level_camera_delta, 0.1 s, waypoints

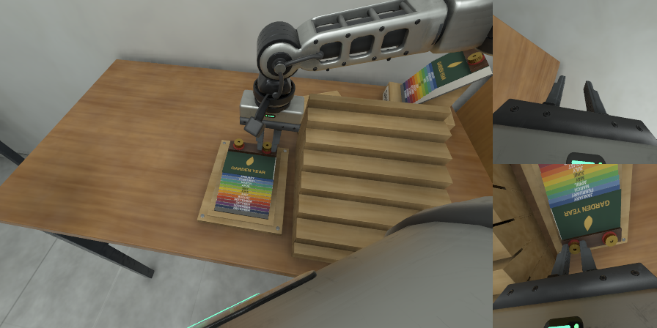R 46 382 321, 0 100 0, -98 0 18, 20. L -461 251 306, -24 23 94, -5 -97 22, 36. Base. Head -23 55. Camera 445, 0 82 57, 100 0 0

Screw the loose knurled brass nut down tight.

R500500500500578500489 L501500500 B500500500 E500496
